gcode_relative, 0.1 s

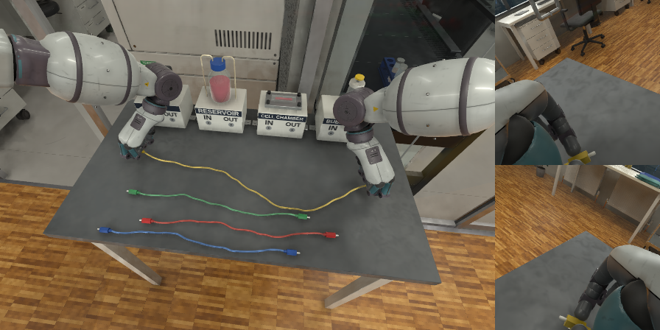R 582 -298 24, 7 -19 -98, -94 -34 0, 0, tips 25 43 133, 27 70 136, 9 56 79. L 624 413 26, 8 19 -98, 93 -38 0, 0, tips 25 -42 133, 27 -69 136, 9 -55 79. Base. Head 7 53. Camera 162 9 631, 60 7 -80, 12 -99 0

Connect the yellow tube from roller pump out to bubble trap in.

T1 G91 G1 X3.3 Y4.0 Z0.9 A0.1 B-0.2 C2.1 S0.0
T2 G91 G1 X1.4 Y-2.3 Z0.8 A0.0 B0.0 C-2.1 S0.0
